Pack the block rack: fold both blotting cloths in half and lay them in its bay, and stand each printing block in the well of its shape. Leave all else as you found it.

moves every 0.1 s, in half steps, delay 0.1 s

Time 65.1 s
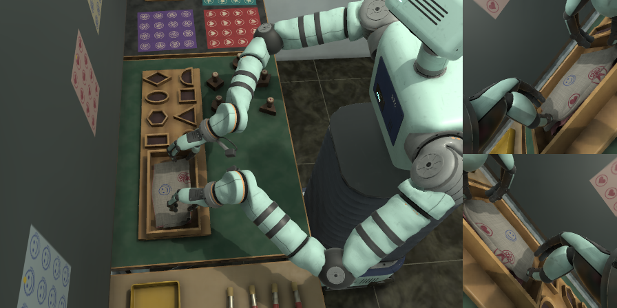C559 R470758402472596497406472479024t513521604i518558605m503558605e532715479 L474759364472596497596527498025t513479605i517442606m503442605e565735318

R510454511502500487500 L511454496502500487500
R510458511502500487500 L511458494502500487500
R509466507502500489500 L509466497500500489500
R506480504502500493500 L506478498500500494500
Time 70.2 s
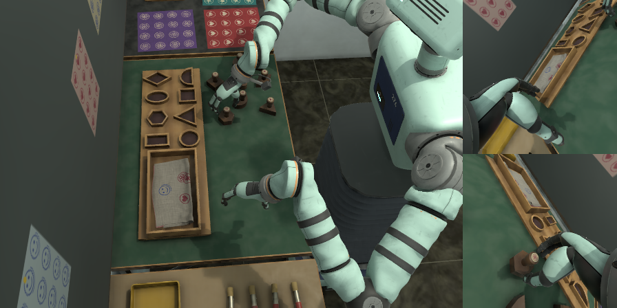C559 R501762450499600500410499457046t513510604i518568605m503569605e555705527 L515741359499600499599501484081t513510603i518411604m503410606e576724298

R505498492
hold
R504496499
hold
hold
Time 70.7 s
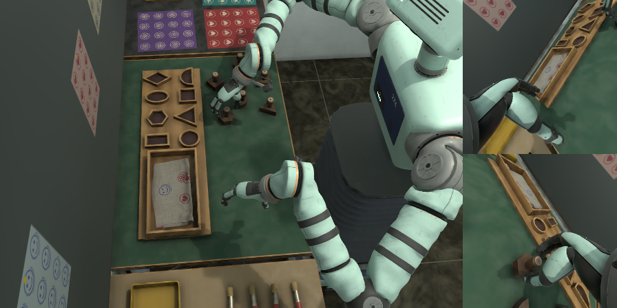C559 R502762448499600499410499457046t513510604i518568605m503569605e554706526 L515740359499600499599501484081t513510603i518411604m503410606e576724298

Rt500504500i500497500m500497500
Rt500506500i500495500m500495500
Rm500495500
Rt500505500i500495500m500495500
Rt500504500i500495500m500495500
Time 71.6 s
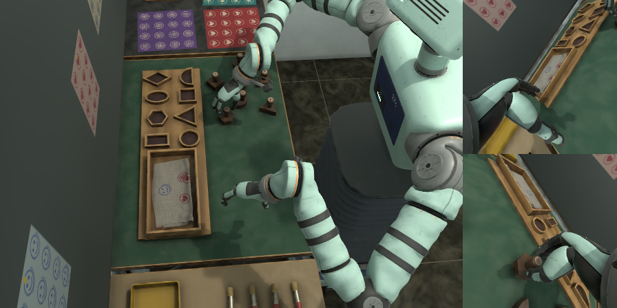C559 R502762448499600499410499457025t513520604i518557606m503558605e554706526 L515740359499600499599501484081t513510603i518411604m503410606e576724298

Rt500504500i500494500m500494500
Rt500504500i500494500m500494500
Rt500499500i500499500m500494500
Ri500500499m500494500
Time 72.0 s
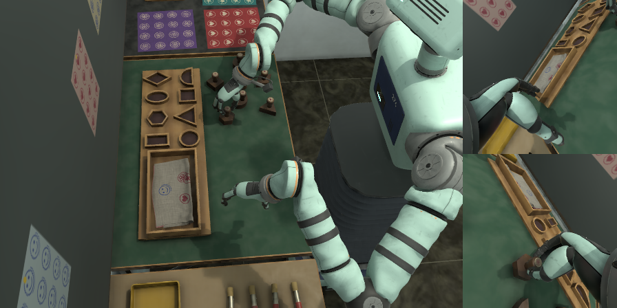C559 R502762448499600499410499457018t513522605i518553606m503552606e554706526 L515740359499600499599501484081t513510603i518411604m503410606e576724298

Rt500508498i499493498m500498499
Rt501516496i499489497m500498498
Rt501517496
Ri500489497m501496498
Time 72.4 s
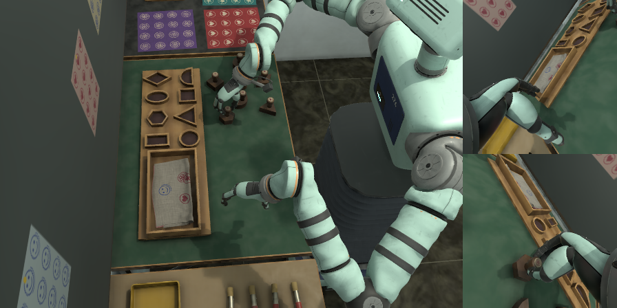C559 R502762448499600499410499457016t513523604i518552606m503551606e554706526 L515741359499600499599501484081t513510603i518411604m503410606e576724298

hold
R500488500i499488496
R498478501t502515496m500495498
R493470498t502516495
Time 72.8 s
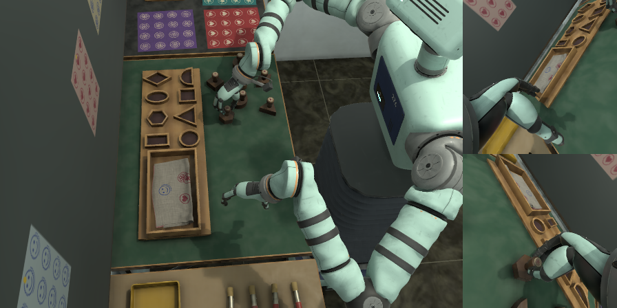C559 R502760449499600499410499457016t513523605i518552606m504551605e554706526 L515740359499600499599501484081t513510603i518411604m503410606e576724298

R486464497500502500500i499488495
R474462499t502517495i500487495
R461464499499504498500
R445472496499506498500m500495498
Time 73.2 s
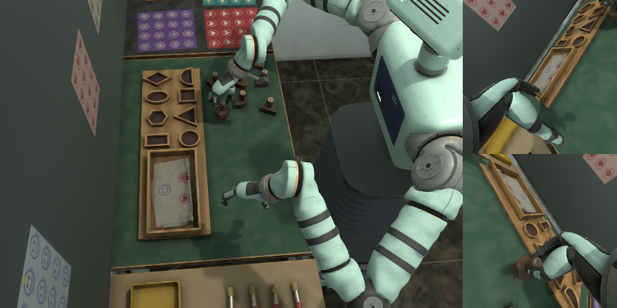C559 R497753448499600499409499459015t513523605i518552606m503551605e552702526 L515740359499600499599501484081t513510603i518411604m503410606e576724298

R431480493500506500500t502518494i498487495
R420486491500506500500t503519494i498486495m500494498
R416490490500506500500t503520493m501494497
R414494493500508500500i499485494
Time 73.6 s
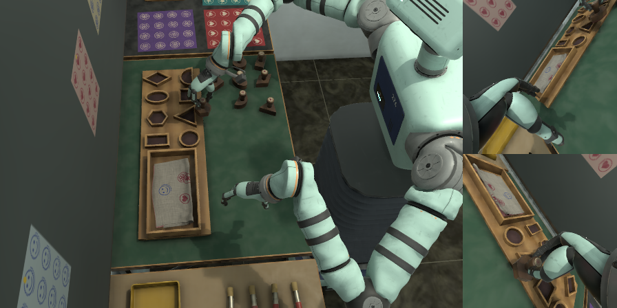C559 R481750447501600499407501463015t513523605i518552606m503551605e545701519 L515740359499600499599501484081t513510603i518411604m503410606e576724298

R417494494500508500500
R420498495500508500500
R421502494
R430504495501506502500
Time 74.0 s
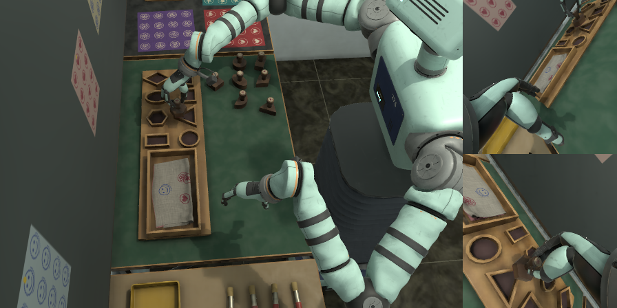C559 R462750445503600499405503468015t513524604i519551606m504551605e537702507 L515740359499600499599501485081t513510603i518411604m503410606e576724298

R439506497
R454510497
R470510498499502503500
R483510500
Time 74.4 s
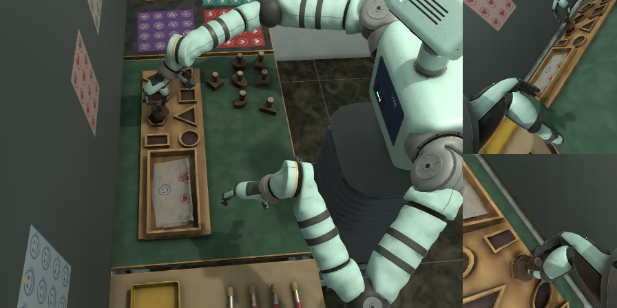C559 R450752444503600499405503470015t513524604i519551606m504551605e532703495 L515741359499600499599501484081t513510603i518411604m503410606e576724298

R492510501
R498506501
R501502502
hold
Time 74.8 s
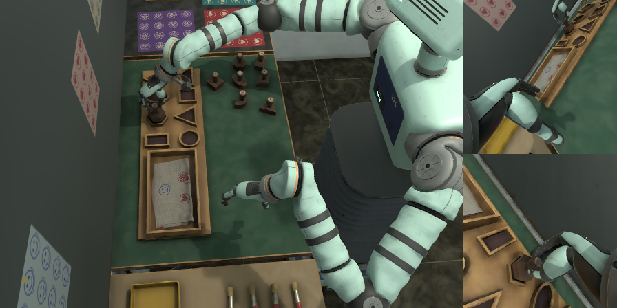C559 R447755444503600498404502470015t513524604i519551606m504551605e531705491 L515740359499600499599501484081t513510603i518411604m503410606e576724298

hold
Rt504519494
hold
hold
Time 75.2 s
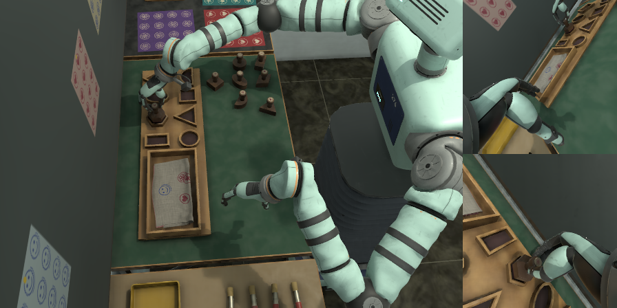C559 R447755444503600498404502470015t513523604i519551606m504550605e531705491 L515741359499600499599501484081t513510603i518411604m503410606e576724298

hold
hold
Ri498485494m500495498
hold
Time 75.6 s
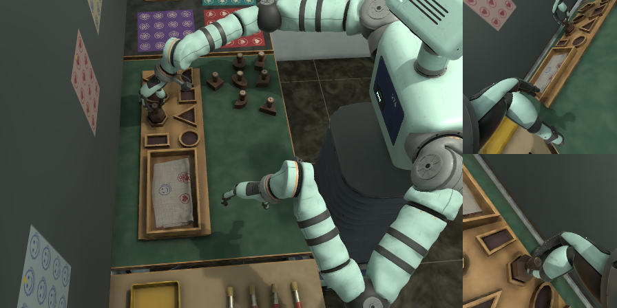C559 R447755444502600498404502471015t514523605i519551606m504550605e531705491 L515741359499600499599501484081t513510603i518411604m503410606e576724298

hold
hold
R503498501
R503500501497500499500
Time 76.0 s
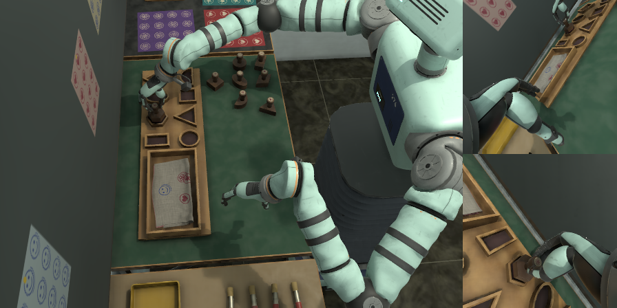C559 R447755444502600498404502471015t514523605i519551606m503550605e531705491 L515741359499600499599501484081t513510603i518411604m503410606e576724298

R503504501
R503504501
R503504501
R503504501t501520493m500496499
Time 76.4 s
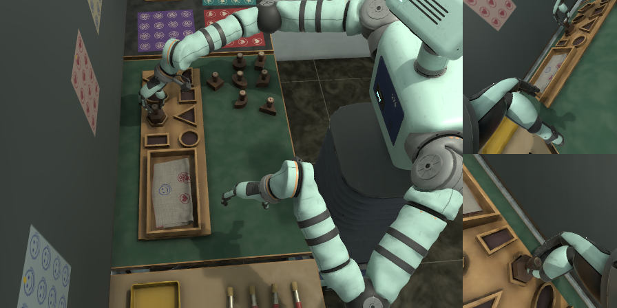C559 R447756445503600497404502471015t514523605i519551606m503550605e531706491 L515741359499600499599501484081t513510603i518411604m503410606e576724298

R503504501
R503504501
R502504499
R502504499
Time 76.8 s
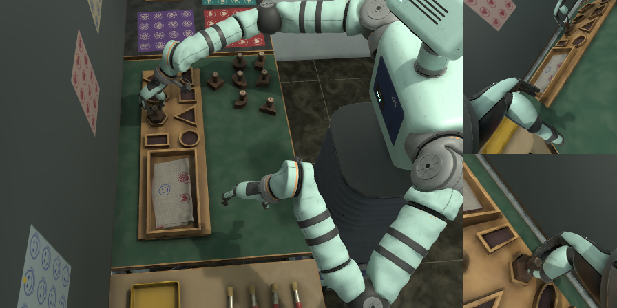C559 R447758445503600497404502470014t513524604i519551606m503550605e531706491 L515741359499600499599501484081t513510603i518411604m503410606e576724298

R504504501
R504502501
R503496501
R501494502
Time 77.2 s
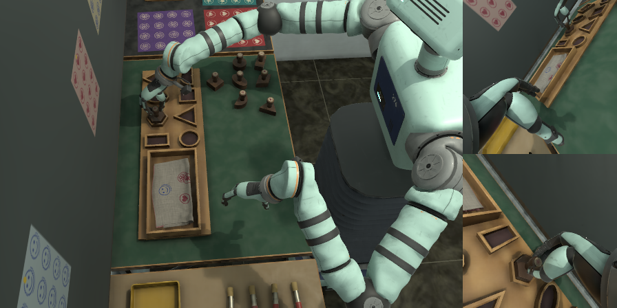C559 R447759444503600497404502470014t513524604i519551606m503550605e531707490 L515740359499600499599501484081t513510603i518411604m503410606e576724298

hold
hold
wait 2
Rt501510497i499492497m500498499
R503498501t500499500i500499500m500499500
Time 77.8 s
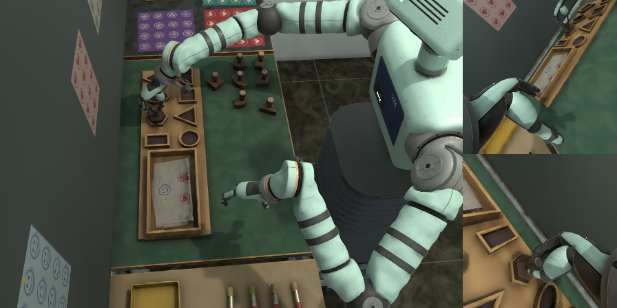C559 R447759445503600497404502470015t513524604i519551606m503550605e531707490 L515740359499600499599501484081t513510603i518411604m503410606e576724298

Ri500501500m500501500
Rt500499500i500502500m500502500
Rt500499500i500502500m500503500
Rt500498500i500503500m500504500
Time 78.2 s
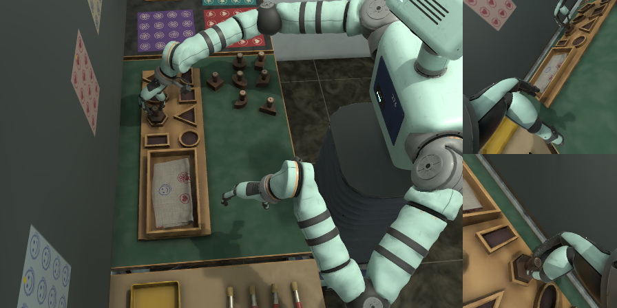C559 R447759445503600497404502470019t513521605i519553606m503552605e531707490 L515740359499600499599501484081t513510603i518411604m503410606e576724298

Rt500492500i500509500m500510500
R504496499t500488500i499514500m500514500
Rm500513500
Rt499495500
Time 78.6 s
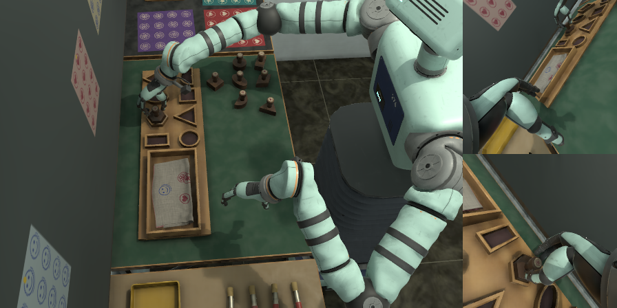C559 R447759444503600497404502470038t513513605i518564606m503563606e531707490 L515741359499600499599501484081t513510603i518411604m503410606e576724298

Rm501504500
hold
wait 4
R503492501
R503484501
